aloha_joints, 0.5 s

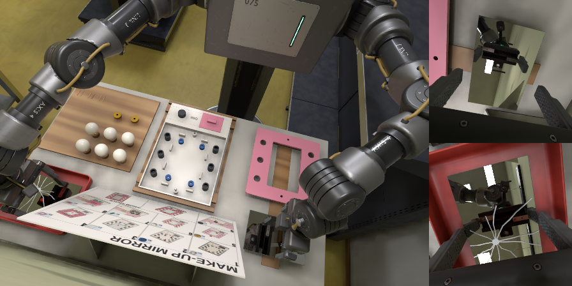R joints 90 27 -147 21 -56 61 15, 647 -524 20, 1 16 -99, 100 -6 0, 110. L joints 104 9 -119 69 -70 22 57, 624 144 83, 0 0 -100, 100 -6 0, 110. Torso joints 662. Base. Camera 779 -81 767, -48 0 -88, -18 98 10
[1.818, 0.151, -2.074, 1.203, -1.219, 0.392, 0.999, 1.00, 1.568, 0.475, -2.574, 0.366, -0.985, 1.060, 0.261, 1.00, 0.662, 0.000, 0.000, 0.000]

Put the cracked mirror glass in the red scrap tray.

[1.821, 0.150, -2.073, 1.204, -1.222, 0.394, 0.999, 1.00, 1.589, 0.460, -2.356, 0.406, -1.216, 0.694, 0.127, 1.00, 0.660, 0.000, 0.000, 0.000]
